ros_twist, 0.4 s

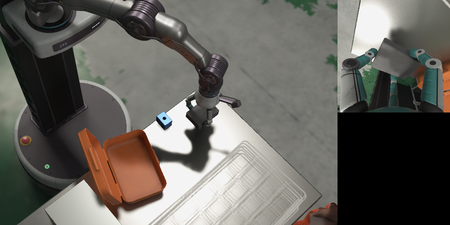R 516 210 87, 0 0 -100, 0 -100 0, 67, tips 0 -42 123, 34 20 123, -34 20 123. Camera 943 -397 1417, -33 34 -88, 66 75 5

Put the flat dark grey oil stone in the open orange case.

twist: {linear: {x: -0.001, y: -0.016, z: -0.002}, angular: {x: 0.00, y: -0.02, z: 0.07}}
gripper: {position: 0.052}
thumb: {thumb_x: 0.000, thumb_y: 0.000, thumb_z: 0.000}
index: {index_x: -0.001, index_y: 0.004, index_z: 0.002}
middle: {middle_x: 0.002, middle_y: 0.004, middle_z: 0.002}
